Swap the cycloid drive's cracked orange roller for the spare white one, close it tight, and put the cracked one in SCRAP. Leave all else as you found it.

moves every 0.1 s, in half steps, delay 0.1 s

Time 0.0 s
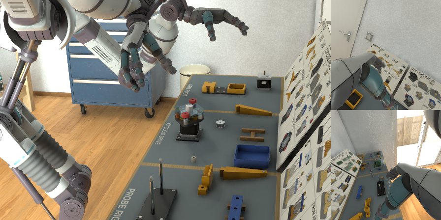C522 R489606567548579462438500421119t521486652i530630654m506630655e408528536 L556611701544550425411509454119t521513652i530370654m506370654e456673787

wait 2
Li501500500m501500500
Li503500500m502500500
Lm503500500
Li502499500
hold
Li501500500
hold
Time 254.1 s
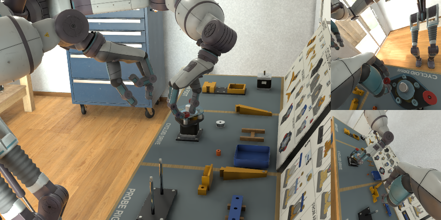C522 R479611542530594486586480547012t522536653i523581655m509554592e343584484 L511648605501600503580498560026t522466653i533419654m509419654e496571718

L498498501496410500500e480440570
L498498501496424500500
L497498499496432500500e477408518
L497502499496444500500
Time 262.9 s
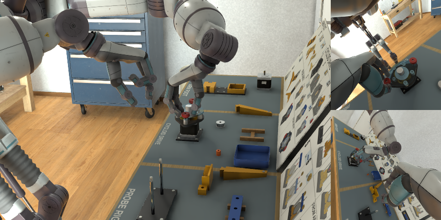C522 R479611542530594486586480547012t522536653i523581655m509554592e343584484 L511648605501600501596499471023t522465653i534422654m508421654e496574693

L499500503496396501500i500498501
L500498500496396501500i500498501m501499501e498488610
L499502503496396501500m501499500
L501498502496396501500e485464606
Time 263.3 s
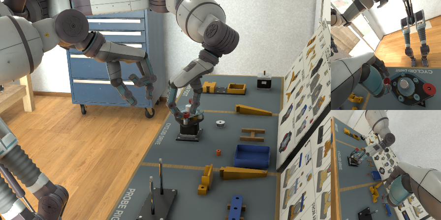C522 R479611542530594486586480547012t522536653i523581655m509554592e343584484 L511648605501600502588498547026t522466653i534419655m508419654e496573713

L499498503494402500500
L498496501496410500500e478430566
L497498499496420500500
L497498499496434500500e476404511
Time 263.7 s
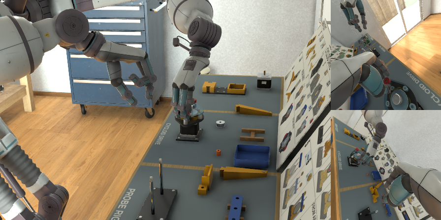C522 R479611543530594486586480547012t522536653i523581655m509554592e343584484 L511648606500600502534498594027t522466653i534419655m509418654e493562731

L498500501497444499500
L500500500499448498500
L498504501500454500500e459368428
L498500501499466498500
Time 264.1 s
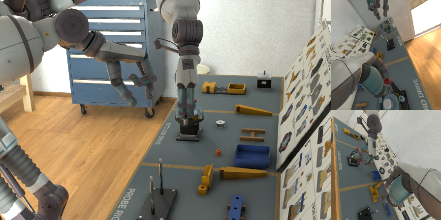C522 R479611542530594486586480547012t522536653i523581655m509554592e343583484 L511648605499600501490499599027t522466653i534419655m509418654e487539727

L499498503499478498500
L501500502499486498500e472444449
L503500503500486500500
L501502504502486499500e472452449
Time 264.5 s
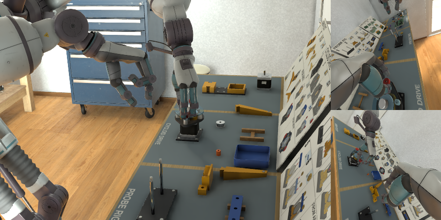C522 R479611542530594486586480547012t522536653i523581655m509554592e343584484 L511647605500600500471500596027t522466653i534419655m509418654e480520713

L500498500502488499500e480468465
L497500499500488500500e491486482
L497502499500486500500e504506509
L500500500500486500500
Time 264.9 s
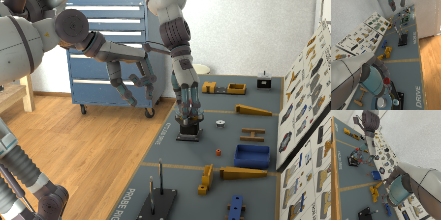C522 R479611542530594486586480547012t522536653i523581655m509554592e343584484 L511648605500600500461500592027t522466653i534419655m509418654e476513706

L503500501500484500500
L503498501500484500500
L500500500500486500500
L499498498500488500500
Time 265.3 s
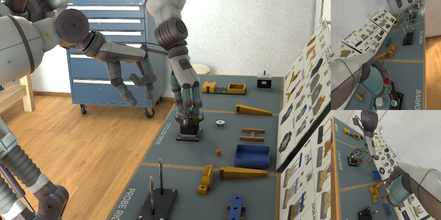C522 R479611543530594486586480547012t522536653i523581655m509554592e343584484 L511648606499600500451500587027t522466653i534419655m509418654e479519714

L499498498500486500500e514528525
L500502500502470499500
L501502502502444499500
L500500500499424498500e515528479
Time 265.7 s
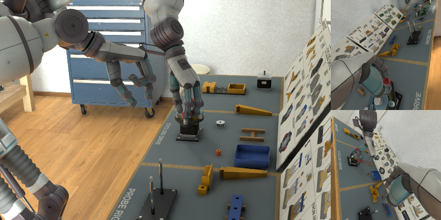C522 R479611542530594486586480547012t522536653i523581655m509554592e343584484 L511648605499600500438499579027t522466653i534419655m509418654e482525718

L499500498499410498500e509508445
L500498496501402497500
L499500496504398499500
L499502496504400499500e521552421
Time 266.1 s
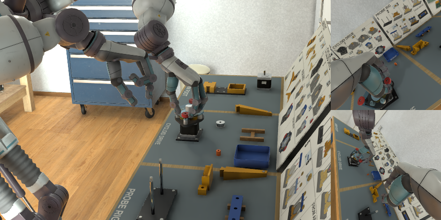C522 R479611542530594486586480547012t522536653i523581655m509554592e343584484 L511647606499600499403500525027t522466653i534419655m509418654e485529710

L501502497504400499500e537598445
L501504502504402500500i500502500m500501501e530594445
L500506500504436500500t500496501i500505500m500504501
L497506497i500506500m500505500
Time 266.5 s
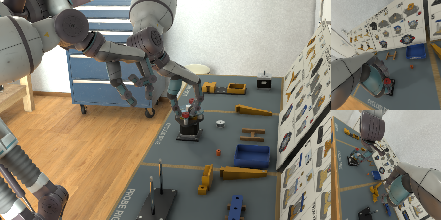C522 R479611542530594486586480547012t522536653i523581655m509554592e343584484 L511647605500600498412499452027t522466653i534419655m509418654e491545697

L495504498t500501500i500505500m500506499
L498502501502502499500t500498499i500501499m500502499
L501502502500504500500t500493497i499503498m500503498
L500502500500508500500t501487497i499506498m499505498
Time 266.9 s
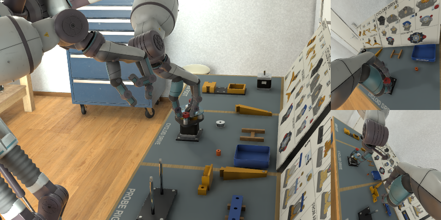C522 R479611542530594486586480547012t522536653i523581655m509554592e343584484 L511648605500600500417500444020t522464653i534423655m509423655e491547694

L500500500500540500500t501487496i499506498m499505497
L500500500500580500500t501489497m500504498e500482571
L499500503498600501500t501492498i499504499m500503499
L499498503498604501500t501490498i499505499e496490607
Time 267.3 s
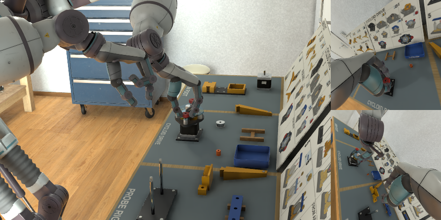C522 R479611542530594486586480547012t522536653i523581655m509554592e343584484 L511649605500600501404500472016t522461652i534424654m509424653e491545701

L501500502498604501500t501489497i499506498m500505498e493498605
L500500500498602501500t500488497i499508498e491502600
L500498500496594501500t500487497i498509498m500506498e489502583
L498500501496584501500
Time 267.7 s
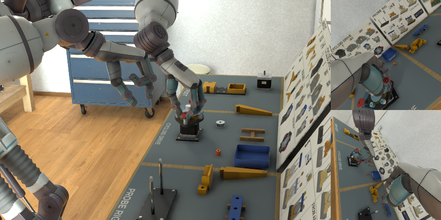C522 R479611542530594486586480547012t522536653i523581655m509554592e343584484 L511649605501600502412500547016t522461652i534424654m509424653e490544722

L498500501497574503500t501487496e485470527
L500500500497558503500
L500500500497546503500e490474497
L500500500498542501500
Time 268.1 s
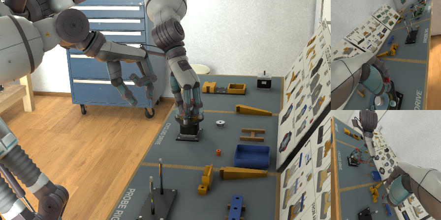C522 R479611542530594486586480547012t522536653i523581655m509554592e343584484 L511648605500600501449499586016t521461652i533424655m509424654e487539728

L500500500498540501500e506526517
L499498498498540501500e518578542
L500500500498544501500t502489497i499506498m500505498e524618551
Re503504501 L500498500498550501500t502487497i499506498m500506498e522628541
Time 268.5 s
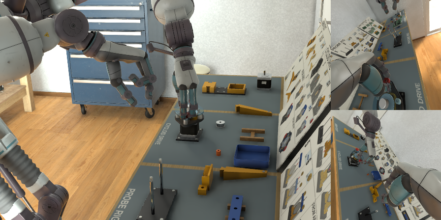C522 R479611542530594486586480547012t522536653i523581655m509554592e343584484 L511648605501600500478500598016t521461652i533425655m509424654e488545732

L500498500500552500500t502486496i499507497
L499498498500554500500
L499500498501562502500
L502500499501572502500e515566460
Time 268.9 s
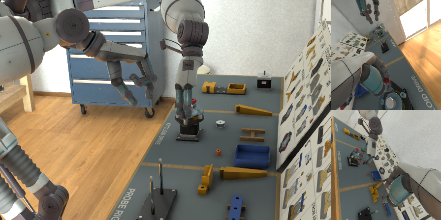C522 R479611542530594486586480547012t522536653i523581655m509554592e343584484 L511648605501600500517500599016t521461653i533425654m509425654e492568737

L502500499500582500500
L501498497502592499500e515540417
L499500498502600499500e515524395
L499500498504602499500
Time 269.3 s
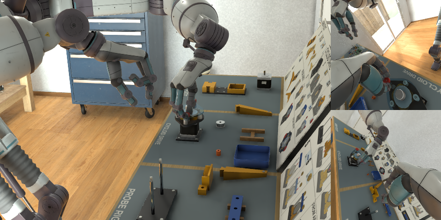C522 R479611542530594486586480547012t522536653i523581655m509554592e343584484 L511649606500600499570501571016t522461652i534424654m509424654e495580726

L499500498504604499500e506502382
L499500498504604499500e500478384
L500498500506604498500
L500498500506604498500e491480405
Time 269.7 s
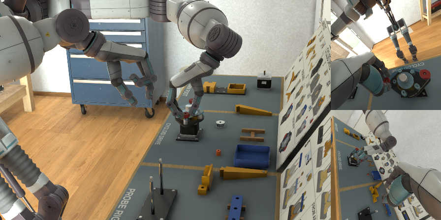C522 R479611542530594486586480547012t522536653i523581655m509554592e343584484 L511649605500600497600501502016t522461652i534425654m509425654e497581703

L500500500505604496500e490472418
L500498500504604494500e488446430
L500498500505584496500e488446451
L501498502505542496500
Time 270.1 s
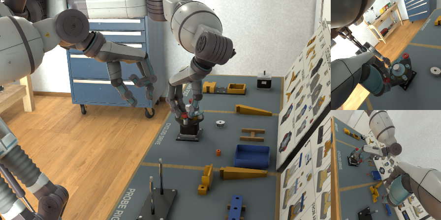C522 R479611542530594486586480547012t522536653i523581655m509554592e343584484 L511649605499600498572499431016t522461653i533425654m509425654e495575687

L503498501503512497500
Lt498486496
hold
L501500502
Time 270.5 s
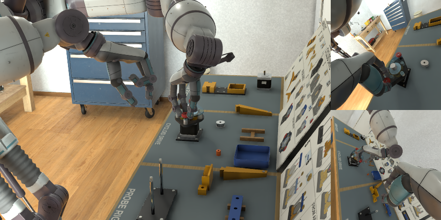C522 R479611542530594486586480547012t522536653i523581655m509554592e343584484 L511648605499600499558500419016t523461653i534425654m509425654e494572683

Lt499489497i499506498m500504498
Lt500496499i500502499m500502499
L501498502502498499500t500501500i500499500m500499500
hold
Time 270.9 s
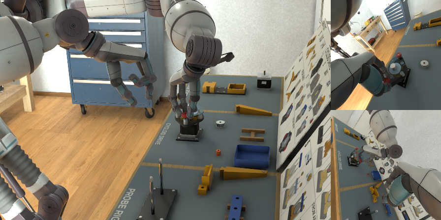C522 R479611542530594486586480547012t522536653i523581655m509554592e343584484 L511648605500600500558500419017t522462653i534424654m509425654e494572683

L503496501500494500500i500499500m500499500
L501496502500460500500t500500499i500499500m500499500e503504514
L501498502500420500500t500502500i500497500m500498500
L501500502500400500500e510518554
